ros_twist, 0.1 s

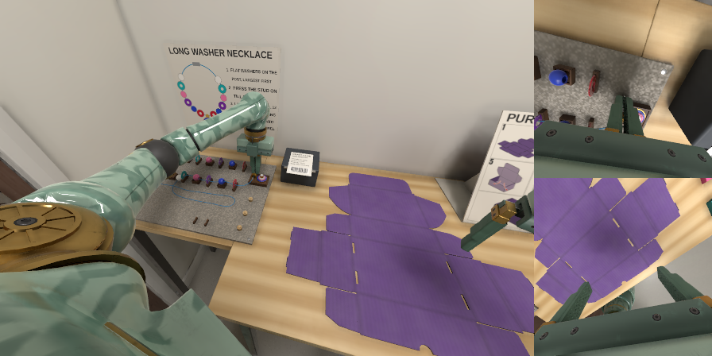R 468 -162 175, 0 0 -100, 0 -100 0, 110. L 531 403 25, -10 -4 -99, 42 -91 0, 4. Base. Head 38 42. Camera 147 52 453, 58 46 -67, 62 -79 0

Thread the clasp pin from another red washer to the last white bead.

right_twist: {linear: {x: 0.000, y: 0.000, z: 0.000}, angular: {x: 0.00, y: 0.00, z: 0.00}}
right_gripper: {position: 0.110}
left_twist: {linear: {x: 0.000, y: 0.000, z: 0.000}, angular: {x: 0.00, y: 0.00, z: 0.00}}
left_gripper: {position: 0.000}
cmd_vel: {linear: {x: 0.000, y: 0.000}, angular: {z: 0.00}}
head: {pan: 0.00, tilt: 0.00}
